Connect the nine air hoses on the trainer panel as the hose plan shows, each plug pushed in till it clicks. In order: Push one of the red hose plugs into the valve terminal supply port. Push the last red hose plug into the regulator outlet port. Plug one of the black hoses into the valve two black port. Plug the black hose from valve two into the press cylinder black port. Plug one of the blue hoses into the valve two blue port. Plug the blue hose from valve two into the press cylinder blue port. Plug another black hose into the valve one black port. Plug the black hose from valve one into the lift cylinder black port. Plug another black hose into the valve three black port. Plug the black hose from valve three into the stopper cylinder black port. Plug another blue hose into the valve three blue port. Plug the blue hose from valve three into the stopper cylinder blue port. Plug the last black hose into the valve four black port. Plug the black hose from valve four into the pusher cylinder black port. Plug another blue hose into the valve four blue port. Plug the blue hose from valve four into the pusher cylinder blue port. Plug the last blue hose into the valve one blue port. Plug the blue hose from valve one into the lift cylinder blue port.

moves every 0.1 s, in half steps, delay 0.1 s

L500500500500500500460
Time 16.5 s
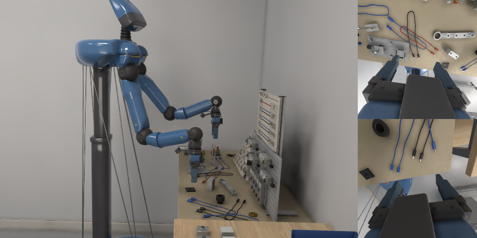C510 R524652688500600500499500400094e456607729 L563626822500600500499500400094e488591839

R497488499500500496500 L496504500499506498460
R495470498500498487500 L488510499500512496460
R489452496501498479500 L479516499499522494500
R486434494500496473500 L472524498498530492460
R486422494499496467500 L470528497497534490460
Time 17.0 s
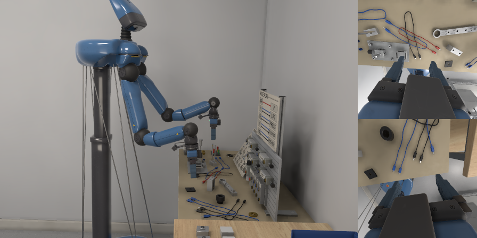C510 R522644687512599500501500400094e453608730 L560629822504600499487500401061e485594840

R486418494500496464500 L470528497497536490469
R486418494501496466500 L471528496497536490500
R486418494501496466500 L471530496497534490500
R488418493501496466500 L471530494496534491500
R485418492501496466500 L471530494494536492500
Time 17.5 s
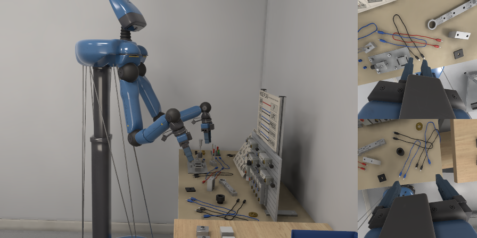C510 R518621685544590502505500400094e444610732 L552637821512599494454500411023e472602842

R483418493503496465500 L469530495494536492500
R484416494503496465500 L469528495494536492500
R486414494503496465500 L469528495495536494500
R485414492503496465500 L469530495495534494500
R485414492503496465500 L468530493492534493500
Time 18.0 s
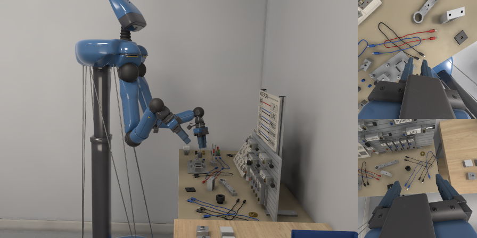C510 R514598684570571506508500400094e441611730 L543645819515597484427500432023e460608846

R483414493503496465500 L468528493490536494500
R483414493503496465500 L468528493491536495500
R484414494504496467500 L466528494491534495500
R487426495504496471500 L466530494491536495500
R488446495505496478500 L466528494491536495500
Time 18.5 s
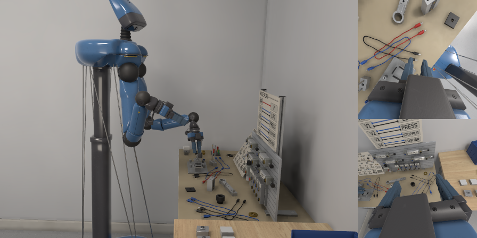C510 R509573682590543511512499401094e439609723 L533654817512594469407500464023e448611849

R494468496502498486500 L466528494490534498500
L467528496490534498500
R500498500 L467528496490536498500
L464528495489536501500
L464530495489536501500
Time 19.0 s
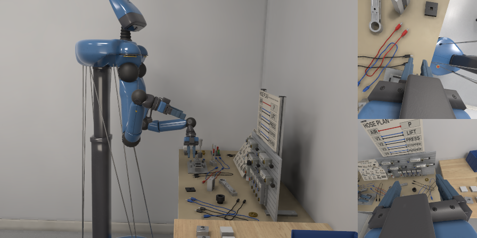C510 R508569681592537512513500401094e438609722 L525661816503591459400500494023e444611851

L464528495491534500500
L462528496492534502500
L462528496490536503500
L465526497490536503500
L466526499490534503500
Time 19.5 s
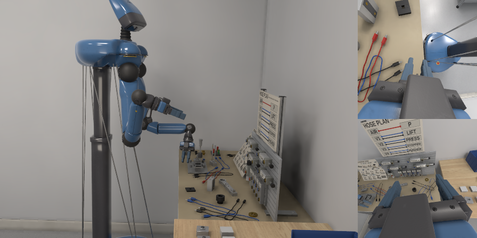C510 R508569681592537512513500401094e438609722 L514670815486587452404500528023e443612851

L469524500493530504500
L475518499495522503500
L486510498496514502500
hold
hold
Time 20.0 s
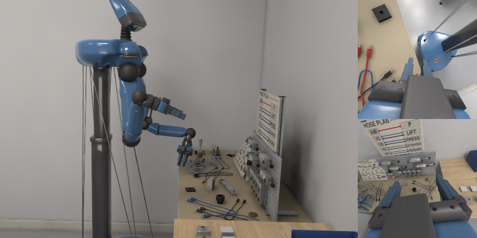C510 R508569681592537512513500401094e438609722 L508674814474584452412500548023e445611851

hold
B502499500
B507496500
B514493500
B520489500
L505502497 B526486500
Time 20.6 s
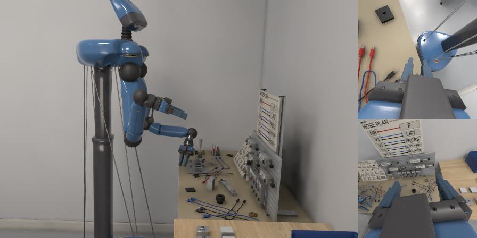C510 R511568680592537512513499401094e441609720 L512674812474584452412501548023e448611849

R509504496 B531484500
B534483500
B535481500
B535481500
B534482500
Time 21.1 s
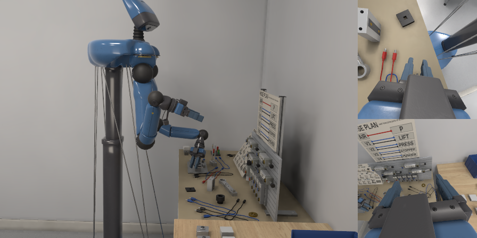C510 R530569669592537512513500401094e459609711 L530674802474584452412500548023e465611840

B532483500
B528485500
B524488500
B518491500
B511494500
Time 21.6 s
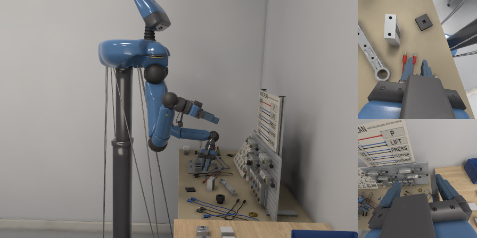C510 R546569661592538512513500401094e475609702 L546675794474584452412500548023e482611831

hold
hold
hold
hold
L502500499
